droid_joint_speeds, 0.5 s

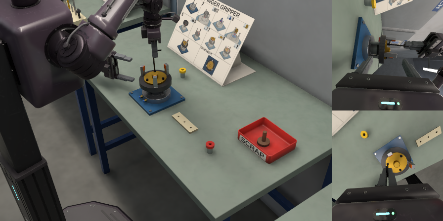R joints 127 2 -135 94 -45 35 -142, 491 -16 187, 0 0 -100, -60 -80 0, 4. L joints 61 58 -124 102 40 31 -30, 425 69 107, 34 -94 0, 0 0 100, 86. Torso joints 823. Base. Camera -347 -1036 963, 51 59 -63, 73 -68 -4

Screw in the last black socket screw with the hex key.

[-0.15, 0.12, 0.20, -0.04, -0.29, -0.11, 0.69, 1.00, 0.00, 0.00, 0.00, 0.00, 0.00, 0.00, 0.00, 0.22, -0.002, 0.000, 0.000, 0.000]
